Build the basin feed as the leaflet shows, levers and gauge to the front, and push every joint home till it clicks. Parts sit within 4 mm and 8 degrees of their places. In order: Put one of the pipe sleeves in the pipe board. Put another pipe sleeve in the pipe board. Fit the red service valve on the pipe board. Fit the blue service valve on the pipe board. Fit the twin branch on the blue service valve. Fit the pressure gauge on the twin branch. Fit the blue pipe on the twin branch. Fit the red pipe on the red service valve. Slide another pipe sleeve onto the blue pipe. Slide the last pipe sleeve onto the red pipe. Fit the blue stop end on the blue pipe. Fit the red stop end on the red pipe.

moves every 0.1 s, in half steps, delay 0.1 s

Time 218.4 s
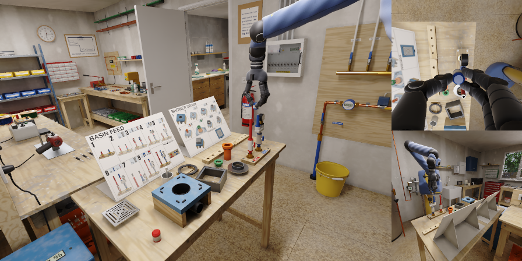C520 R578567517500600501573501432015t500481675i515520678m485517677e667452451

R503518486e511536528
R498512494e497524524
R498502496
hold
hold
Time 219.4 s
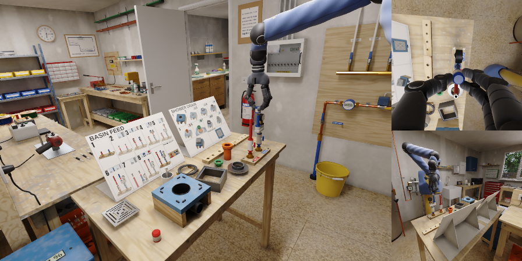C520 R579572514504600500574497433015t500482675i515520678m485517677e666455455

R502506498
R504508498
R502510496
R500510496
R500508496
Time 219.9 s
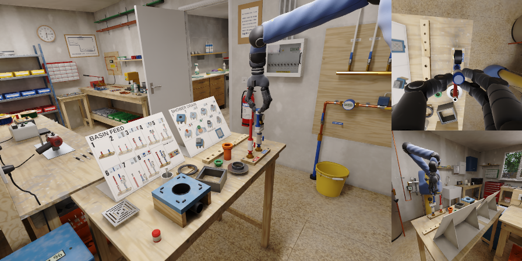C520 R579574514504600500574497433015t500482675i515520678m485517677e666456456

R502508496i500475489
R504508496
R504510498
R502510498
R500512498
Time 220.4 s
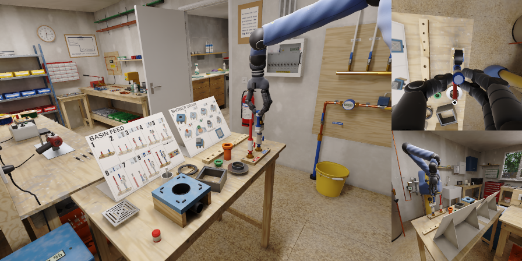C520 R579577514504600500574497433014t500481675i515520678m485517677e666457457

R500512496
R502514496
R502514498
R502512498
R502514498
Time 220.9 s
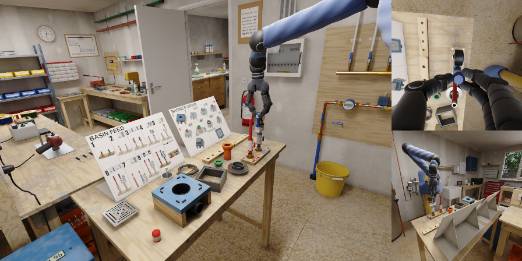C520 R579579514504600500574497433014t500482675i515520677m485517677e666458457

R500518498
R500498500t500527487i500477491
R502498500
hold
hold
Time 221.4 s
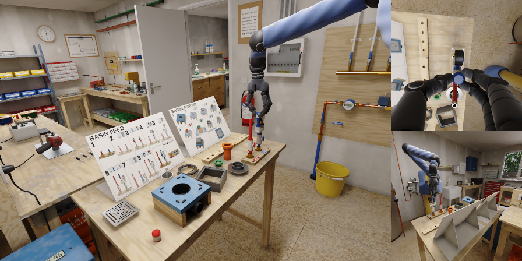C520 R579579514504600500574497433014t500482675i515520678m485517677e666458457

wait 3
R500500498
hold
R500498500
R498500500
hold
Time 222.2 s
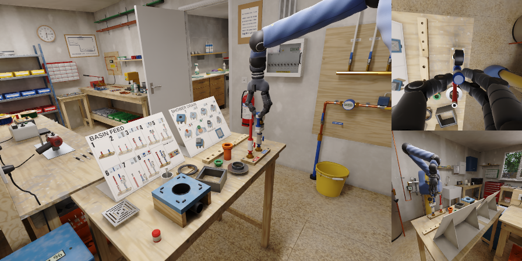C520 R579579514504600500574497433014t500482675i515520678m485517677e666458457

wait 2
R502498498t500514494i500488496m500489496
R502496498t500499500i500499500m500499500
Rt500499500i500501500m500501500
Rt500498500i500503500m500503500
Rt500497500i500504500m500504500
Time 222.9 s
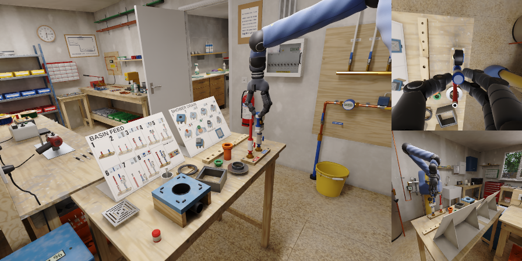C520 R579579514504600500574497433019t500479676i515522678m485519677e666458457

R500496496t500492500i500508500m500509500
R500482496t500490501i500508500m500511501
R500466496i500505500m500508501
R496458492
R487460483
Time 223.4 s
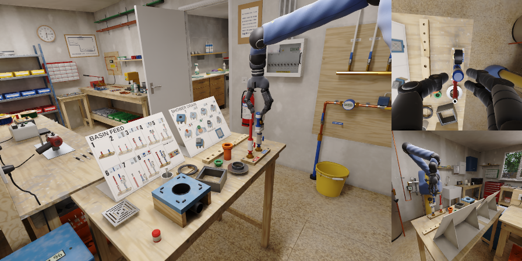C520 R579573513504600500574497433038t500469677i515530678m485529678e666455455

R471468467
R456480448
R441486429
R433490417
R432498415
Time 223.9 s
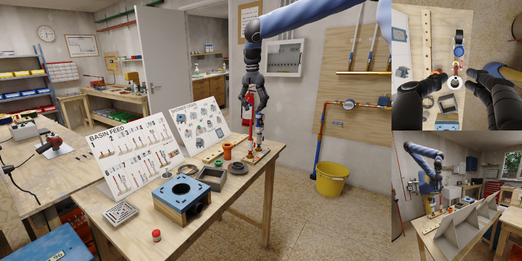C520 R566568499504600501574497433039t500469677i515530678m485529678e661453454

R431504419498500502500
R429508421
R429510421
R429514417
R432516415
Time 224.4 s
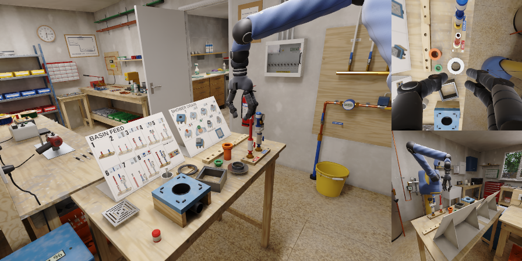C520 R547571478504600500574497433039t500469677i515530678m485529678e650455459

R430516413
R428514415
R429516417498500504500
R433520419
R435520419
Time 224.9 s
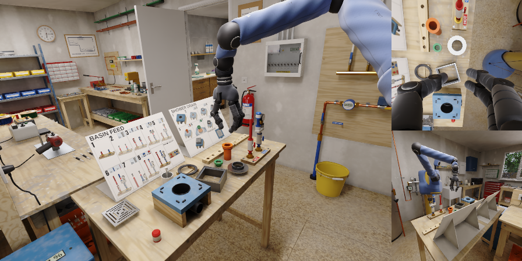C520 R527576455503600500574498433039t500469677i515530678m485529678e631460464

R433520417
R431520419
R431522423
R433522421500500504500
R437524419
